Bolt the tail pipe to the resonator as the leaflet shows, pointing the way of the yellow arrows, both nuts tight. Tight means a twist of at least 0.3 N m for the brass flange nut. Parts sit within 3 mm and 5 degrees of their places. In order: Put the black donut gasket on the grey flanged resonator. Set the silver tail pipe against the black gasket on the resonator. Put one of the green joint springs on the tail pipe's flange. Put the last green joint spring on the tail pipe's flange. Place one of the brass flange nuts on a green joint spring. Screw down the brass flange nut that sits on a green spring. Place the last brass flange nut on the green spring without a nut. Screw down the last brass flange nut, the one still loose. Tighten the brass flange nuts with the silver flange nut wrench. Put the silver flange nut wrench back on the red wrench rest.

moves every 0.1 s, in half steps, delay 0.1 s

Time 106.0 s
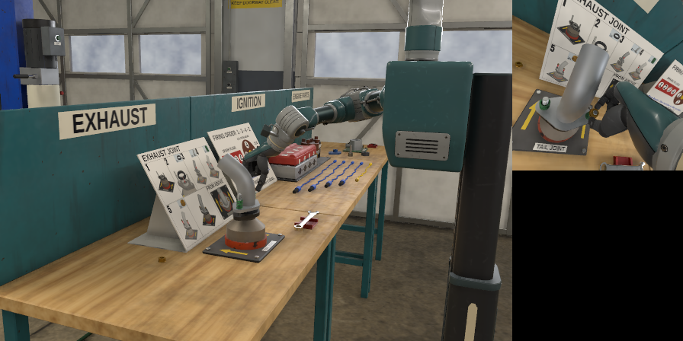C512 R501580588495600492418501558009t517531624i516565625m506545564r490541557l478541552e585523633

R499498497503438508500
R499496497500474504500
hold
hold
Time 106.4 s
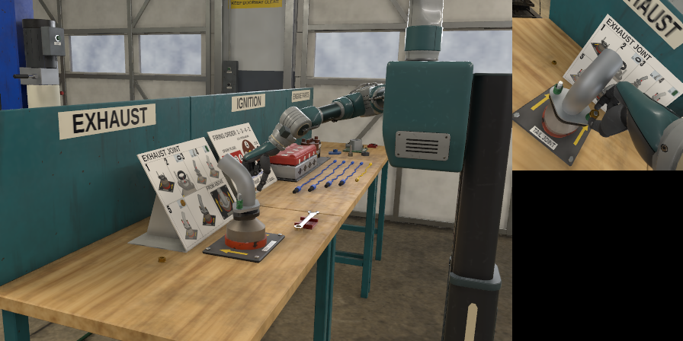C512 R501580588494599492401495516010t517530624i516564624m506545564r490541557l478541552e594519636

hold
Rt498503500i499500501m500499511r500499509l501498508
R502500496
Ri500499501
Rt500501500i501497500
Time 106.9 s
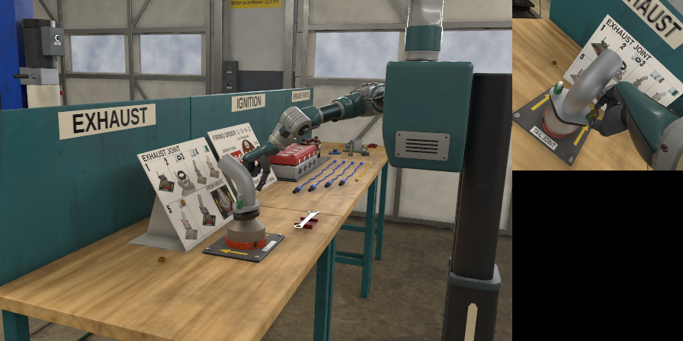C512 R501580588494599492401495516007t515532624i515564625m506543571r490540564l479539558e595519636

Rt501506499i501494499
Rt502520493i503480493m500500497r500501498l500501498
Rt504532486i505470486r500500497l501500497
Rt503529486m500500497
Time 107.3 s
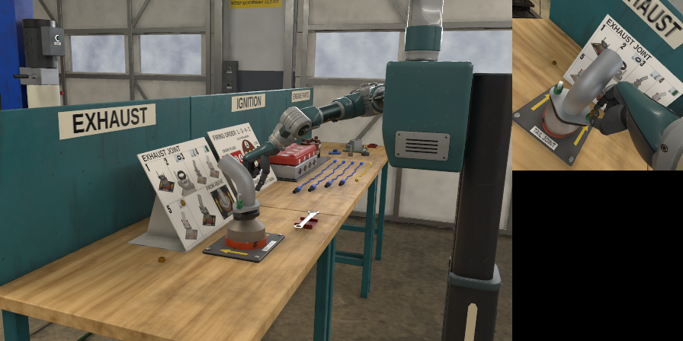C512 R501580588494599492401495516003t515535624i516562625m506544573r490540565l479539559e595519636

R502500496499520497500t503526489i505474488m500500497r500500497l501501497
R502500496497558494500t502523490i503476490m500500497r500500497l501500497
R499500497495588493500t502521492i503478491m500500497
R499498497495598493500t503518493i500481492m500500497r500500497l500500498
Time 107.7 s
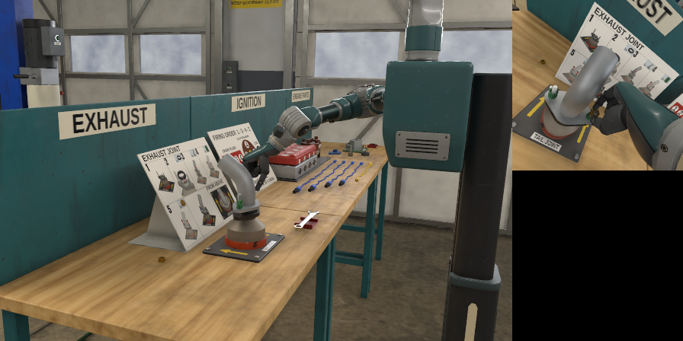C512 R501580588494599492409498540000t512537623i525559625m506544569r490540561l480539555e591520635

R497498496495600493500t509519493i493483492m500500497l500500498
R502500501496600491500t511515495i499485494m500500497r500501497
R504498500497580492500t510514495i501488496m500500497l500501498
R505498498498542495500t506513496i501490497m500500497r500501498
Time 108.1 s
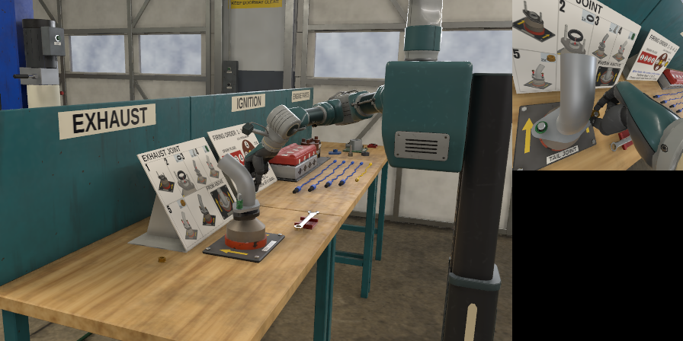C512 R500580588493599491455504589003t515534624i516560625m506544566r490540558l479539553e575525630

Rt502512496i501491497m500501498
Rt501513496m500501498r499501499l500501499
R502500496t500514496i502489497
Rt500511497i501491498
Rt500503499i500497499m500500501r501500500
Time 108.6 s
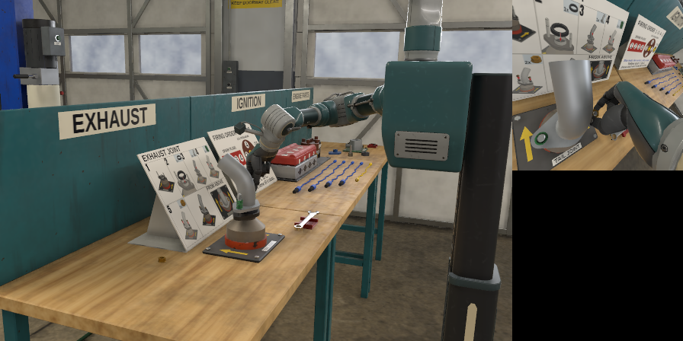C512 R501580588494599492465506593004t518534624i516561625m507545562r490542557l478541551e570527628

R502498496502490501500t500499500i500500499l500499501
R501500498503458504500t500498500i500501500
R501498498504424505500t500498500i500502500
R501498498505406507500t500497500i500502500
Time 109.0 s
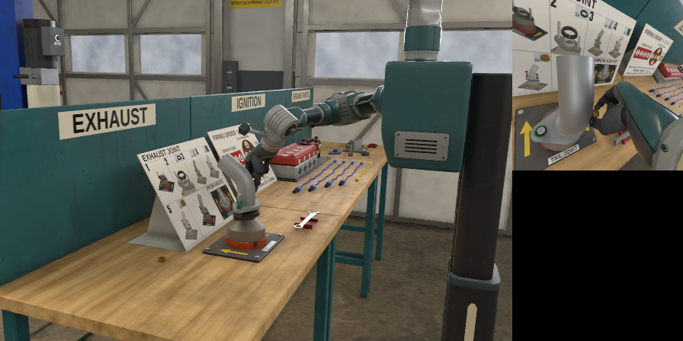C512 R500580588494599492448504585007t518532624i515563625m507545563r491541557l478540552e573526629

R502498496506402510500i500502500
R502500496506402510500t500498500
R499498497506408510500m500499500r500499501
R498496499503438506500t499498500m500501503r499500503l500500502
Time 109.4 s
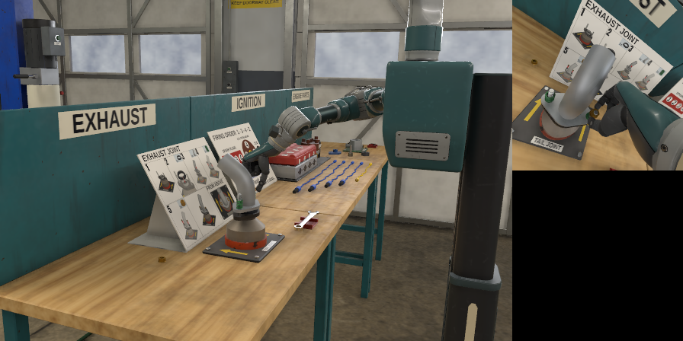C512 R501581588495600492406498535011t518530624i515565625m507545564r491541557l478540552e589522634

Rm500499506r499499504
Rt498498500m500500505l501499505
R500498496499500502500m500497505r500499505l501499503
Rm500499504r500500504
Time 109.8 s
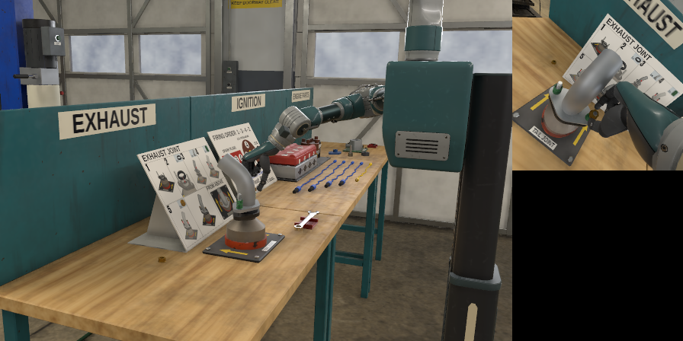C512 R500580588494600492401495516012t516528624i515566625m507544569r490540561l479539555e594520635

Rm500499504r500500504l500500502
R502500496t499505500i500496500m499501504r500500503l500500503
hold
hold
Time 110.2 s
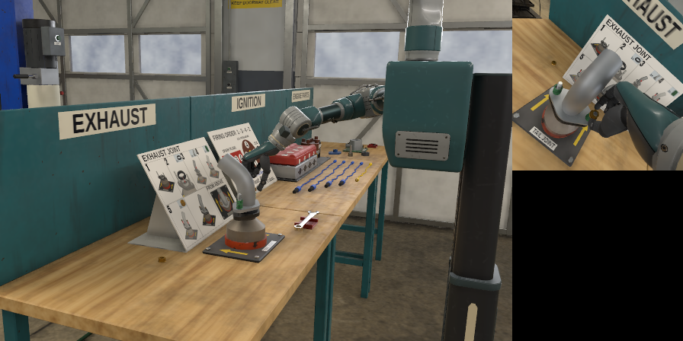C512 R500580588494599492401495516011t516528624i515565625m507543573r490540565l479539558e595520635

R502500496t500504499i500497499
Rt501514495i502486495m500500498r500501498l500500498
Rt503524491i504477491m500500497r500500497l501500497
R502498496499520497500t503527488i505473488e488500498
R500498496497556494500t503528487i505471486m500500497r500500497l501501497
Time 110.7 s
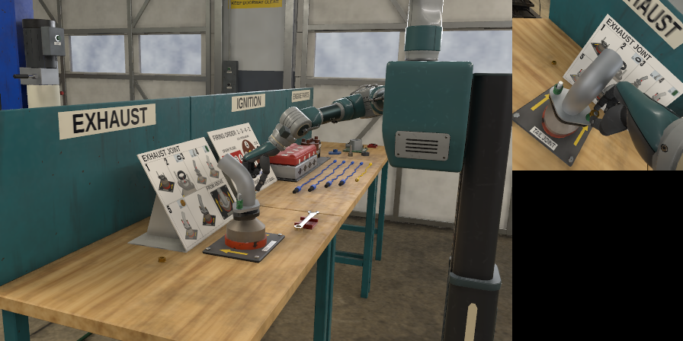C512 R501580588494599492402495517003t515535623i516561625m506544572r490540564l479539557e595520635

R500498496495584493500m500500497r500500497
R502498496495596493500t505526488i505472487m500500497l500500498e422520481
R501498498495600493500t508524490i503475489m500500497r500500497l500500498
R503498499496600491500t508521492i502478491m500500497l500500498
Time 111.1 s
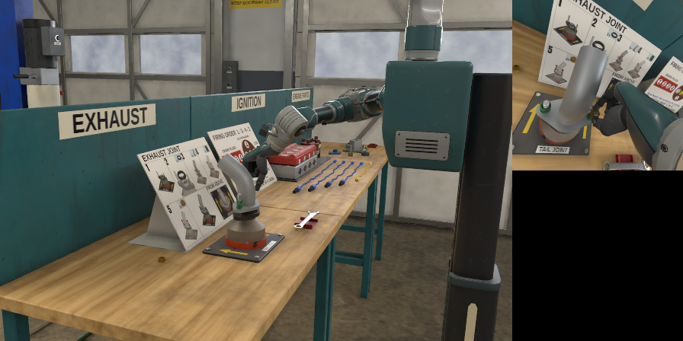C512 R500580587494599491427501568002t511535623i516560624m506544569r490540561l479540555e584523633

R504498497497578492500t507520493i503481493m500500497r500500497l500501498
R505500496498540495500t506518494i503484494m500500497r500501497l500501498
Rt504515495i502486495m500500497
Rt504513496i502488496l500501499
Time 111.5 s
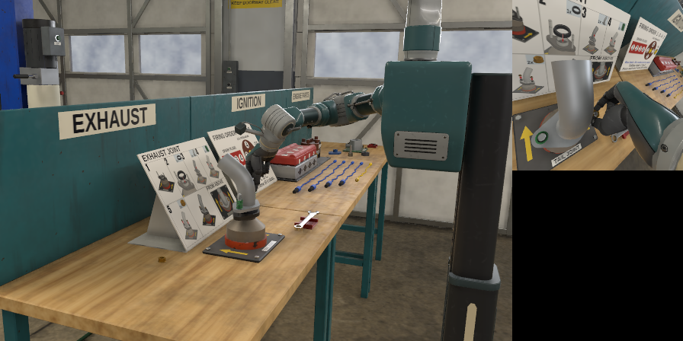C512 R500580588493599492463505593003t515534624i516560625m506544565r490541558l479541552e570526628

R502500496501500498500t502512496i502489496m500501498r499501499l500501499
hold
Rt501513496i502488496r499501499
R502498496500498500500t501511497i501490497
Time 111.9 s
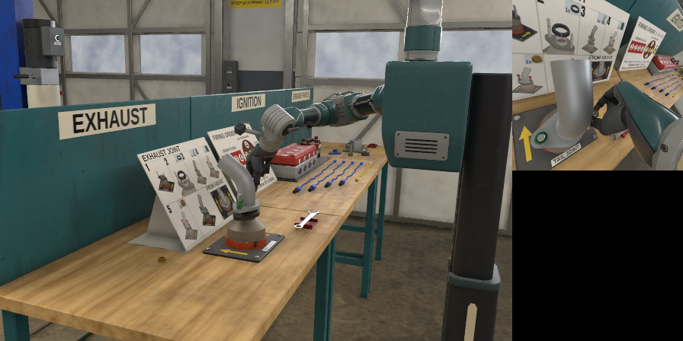C512 R500580588494600492463505593004t516534624i516561625m506545563r490542557l478542551e570527628

Rt500503499i500496499
R502500496500490500500t500499500i500501500r500499500
R502500496503458504500t500498500i500501500
R504500497503426506500t500498500i500502500
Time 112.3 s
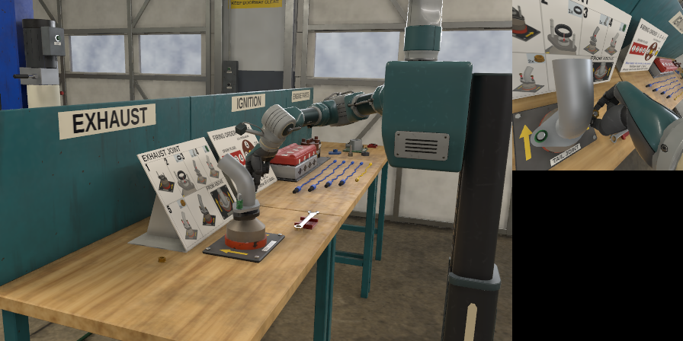C512 R500580588494600492458505591006t516533624i516562625m506545563r490541556l478542551e570526628

R504498497505408507500t500497500i500501500
R502498496505404507500i500501500
R500498496504402509500
R499498497504410509500
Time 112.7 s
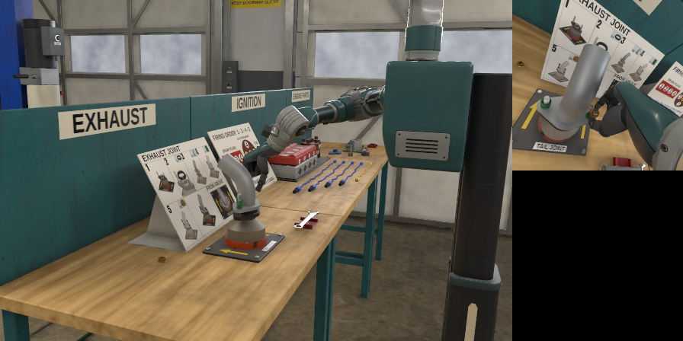C512 R501580588495600492413500549011t516530624i515565625m506545563r490541556l478542551e585522633

R500498500503442508500
R498498499502476505500
Rt500498500m500498503r500500502l500499501
Rm500499503r500499506l501498506
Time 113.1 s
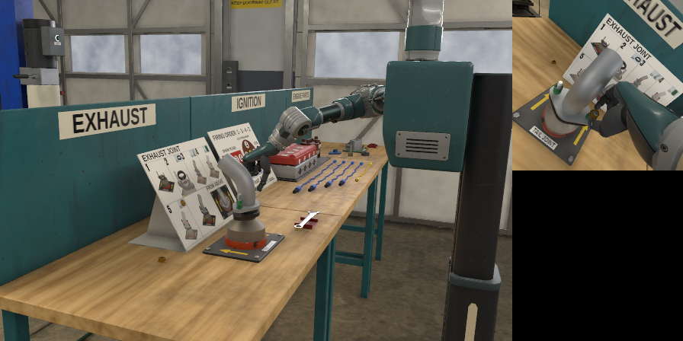C512 R501580588494600492401495516011t516529624i516565625m506545563r490541556l478542551e594520635

Ri500501500m500499508l500499504
Rt499504500i500496500m500500509r500500508l501498507
R503498499i500496500m500500508
hold
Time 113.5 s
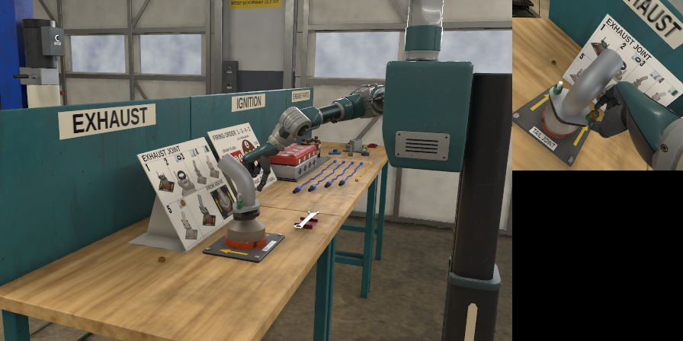C512 R500580588494599492402495517009t515529624i516564625m506543572r490540564l478539557e595520635

Rt500504499i500496499r500500501l500500501
Rt502516494i503484494m500500498r500500498l500501499
Rt503528489i505473488m500500497r500500497l501500497
R502500496499520497500t503529487i505471486m500500497l501501497
R500500496496556495500t503530486i505469485m500500497r500500497e463510494
R500500496495586493500t504529487i506470486m500500497r500500497l501500498
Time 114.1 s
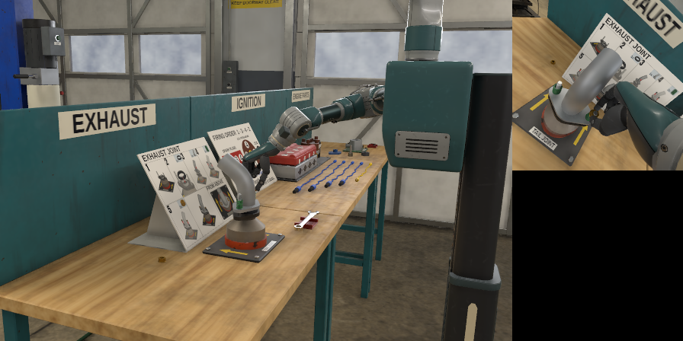C512 R501580588494600492402496521002t515535623i516561625m506543572r490540564l479539557e594520635

R502498496495598493500t505527488i504472487m500500497l500500498
R502500496496600491500t507524490i503476489m500500497r500500497l500500498
R504500497494600490500t507520493i503480492m500500497l500500498
R504500497495580493500t507516494i501484494m500500497r500501497l500501498
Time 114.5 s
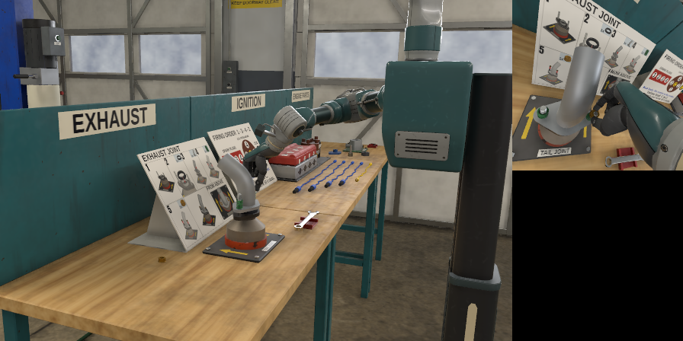C512 R500580588493599492433502575002t512535623i517560625m506543568r490540561l479540555e579524632

R502500496498544495500t507513496i500487496m500500497r500501497l500501498
Rt506512496i500489496m500500497l500501498
Rt504511497i501491497m500501498r500501498
Rt503510497i501491497l500501499
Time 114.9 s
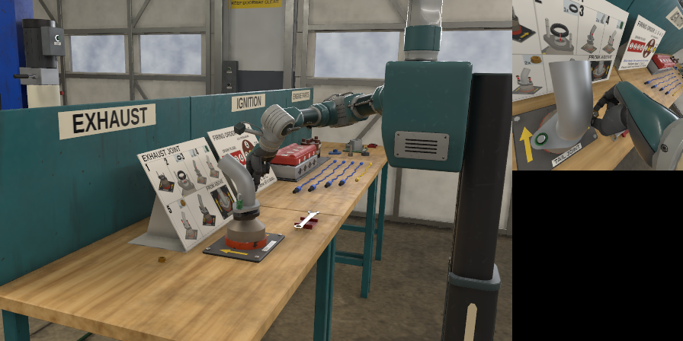C512 R500580588494599492465505594004t515533624i516560625m506544564r490541557l478541552e570527628

Rt501507498i500494498
R503500495500498500500t500503499i500498499
R502500496502490501500t500499500i501500500m500499501r500499501l500499501
R502500496503458504500t500498500i500501500
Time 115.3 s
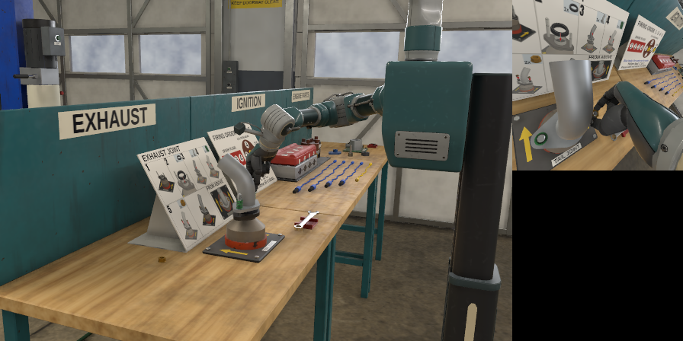C512 R501580588494600492464505593005t516533624i515561625m506544563r490542556l478542551e570527628

R502500496503426506500t500498500i500501500
R504500497505406507500t500497500i500501500
R501498498505402507500t500497500i500501500
R499498497506400510500e587466523
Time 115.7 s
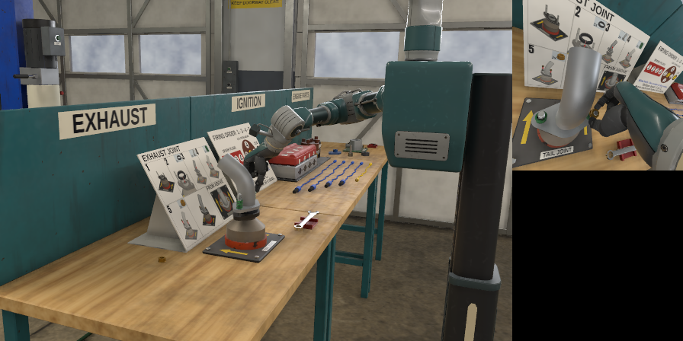C512 R501581588494600492429502570008t516531624i515564625m507543564r490541557l478540552e581524632

R499498497504408509500
R501496498503440508500
hold
Rt500499500m500500502r500500502l501500502
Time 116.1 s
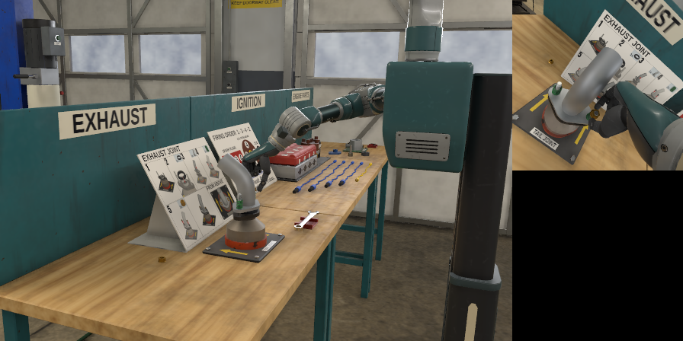C512 R501580588494600492402496518011t516529624i516565625m507543564r490541557l478540552e594519635

R499500497500500500500i500501500m500500504r500500504l501498503
Rr500499504l501499505
Rm500500507r500500506
Rt500504500i500496500m500500507r500500505l500500505
